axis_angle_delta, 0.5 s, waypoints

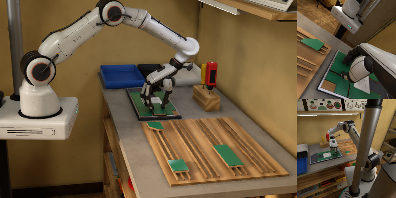R 534 243 48, -1 0 -100, -99 -11 1, 33, tips 20 40 177, 34 91 178, 9 97 178, -14 60 80, -31 59 72. Base. Camera 444 -1566 726, 3 94 -34, 100 -2 3

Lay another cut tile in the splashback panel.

position: 0.0 0.0 -0.5; gripper: 1.8; thumb: 0.4 2.0 -0.5; index: -0.2 -1.0 -0.3; middle: -0.1 -0.9 -0.3; ring: 0.0 0.0 0.0; little: 0.1 0.0 0.0
base: 0.0 0.0 0.0
